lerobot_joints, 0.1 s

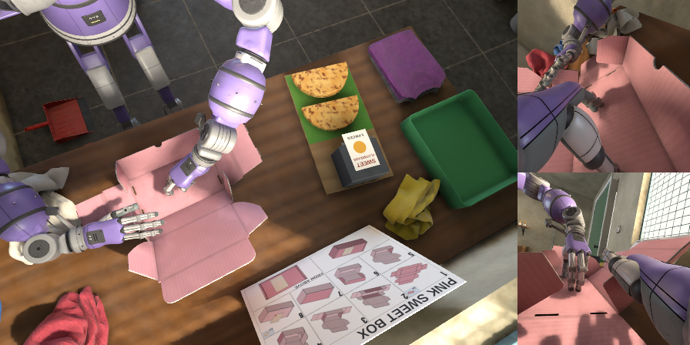R joints 74 39 -49 58 -41 67 108, 558 -136 21, -12 71 -69, 48 65 59, 28, tips 55 104 74, 26 141 101, 5 154 102, -17 145 97. L joints 127 29 -124 88 -46 29 125, 525 23 15, 1 -3 -100, -12 99 -3, 96, tips 15 12 122, 23 -106 124, 6 -107 125, -10 -40 66. Torso joints 373. Base. Camera 776 39 843, -20 20 -96, 49 87 8
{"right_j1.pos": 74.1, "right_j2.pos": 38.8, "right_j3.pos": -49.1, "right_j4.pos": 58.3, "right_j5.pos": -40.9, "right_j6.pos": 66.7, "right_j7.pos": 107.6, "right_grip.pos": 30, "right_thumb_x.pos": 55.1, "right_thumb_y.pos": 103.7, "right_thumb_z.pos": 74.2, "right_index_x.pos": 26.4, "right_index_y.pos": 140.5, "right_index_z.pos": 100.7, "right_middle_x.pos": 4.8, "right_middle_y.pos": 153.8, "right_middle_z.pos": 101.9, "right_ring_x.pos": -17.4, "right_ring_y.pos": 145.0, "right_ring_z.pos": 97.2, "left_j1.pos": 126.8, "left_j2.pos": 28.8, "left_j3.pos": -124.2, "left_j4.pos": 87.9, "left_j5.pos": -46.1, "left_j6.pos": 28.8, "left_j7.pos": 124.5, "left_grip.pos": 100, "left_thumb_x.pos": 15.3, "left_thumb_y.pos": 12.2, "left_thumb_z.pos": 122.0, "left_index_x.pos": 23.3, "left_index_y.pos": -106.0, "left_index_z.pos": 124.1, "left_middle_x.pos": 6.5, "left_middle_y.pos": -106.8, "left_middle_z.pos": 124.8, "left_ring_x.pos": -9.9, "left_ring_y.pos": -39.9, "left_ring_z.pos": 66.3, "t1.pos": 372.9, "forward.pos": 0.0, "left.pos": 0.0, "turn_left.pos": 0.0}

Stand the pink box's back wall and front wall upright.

{"right_j1.pos": 71.5, "right_j2.pos": 41.6, "right_j3.pos": -48.8, "right_j4.pos": 64.1, "right_j5.pos": -40.5, "right_j6.pos": 64.1, "right_j7.pos": 108.7, "right_grip.pos": 29, "right_thumb_x.pos": 55.1, "right_thumb_y.pos": 103.7, "right_thumb_z.pos": 74.2, "right_index_x.pos": 26.6, "right_index_y.pos": 142.9, "right_index_z.pos": 96.9, "right_middle_x.pos": 4.7, "right_middle_y.pos": 152.5, "right_middle_z.pos": 103.3, "right_ring_x.pos": -17.2, "right_ring_y.pos": 144.4, "right_ring_z.pos": 97.6, "left_j1.pos": 125.8, "left_j2.pos": 27.0, "left_j3.pos": -125.4, "left_j4.pos": 86.1, "left_j5.pos": -46.4, "left_j6.pos": 29.0, "left_j7.pos": 125.4, "left_grip.pos": 92, "left_thumb_x.pos": 16.1, "left_thumb_y.pos": 6.9, "left_thumb_z.pos": 123.2, "left_index_x.pos": 23.4, "left_index_y.pos": -106.0, "left_index_z.pos": 124.1, "left_middle_x.pos": 3.3, "left_middle_y.pos": -105.8, "left_middle_z.pos": 126.8, "left_ring_x.pos": -9.5, "left_ring_y.pos": -40.4, "left_ring_z.pos": 66.1, "t1.pos": 372.2, "forward.pos": 0.0, "left.pos": 0.1, "turn_left.pos": 0.0}
